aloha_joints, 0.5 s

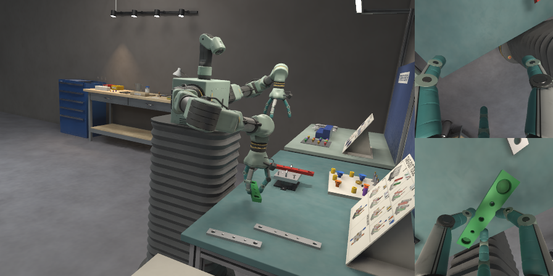R joints 91 54 -104 126 -126 95 19, 391 -243 83, 0 -1 -100, -90 -43 1, 42, tips 0 -26 150, 25 17 147, -27 16 147. L joints 117 87 -86 129 -129 149 -104, 280 418 283, 0 1 -100, 0 -100 -1, 142, tips 0 82 147, 71 -41 147, -71 -41 147. Torso joints 404. Base. Camera 689 -1298 513, -42 88 -23, 89 45 7
[2.044, 1.518, -1.499, 2.249, -2.256, 2.595, -1.822, 1.00, 0.000, 0.082, 0.147, 0.071, -0.041, 0.147, -0.071, -0.041, 0.147, 1.591, 0.936, -1.812, 2.201, -2.199, 1.664, 0.329, 0.30, 0.000, -0.026, 0.150, 0.025, 0.017, 0.147, -0.027, 0.016, 0.147, 0.404, 0.000, 0.000, 0.000]

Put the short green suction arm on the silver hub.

[2.038, 1.522, -1.501, 2.254, -2.250, 2.582, -1.813, 1.00, 0.000, 0.082, 0.147, 0.071, -0.041, 0.147, -0.071, -0.041, 0.147, 1.702, 0.602, -1.788, 2.096, -2.072, 1.707, 0.071, 0.19, 0.000, -0.005, 0.142, 0.018, 0.002, 0.142, -0.020, 0.002, 0.142, 0.406, 0.000, 0.000, 0.000]
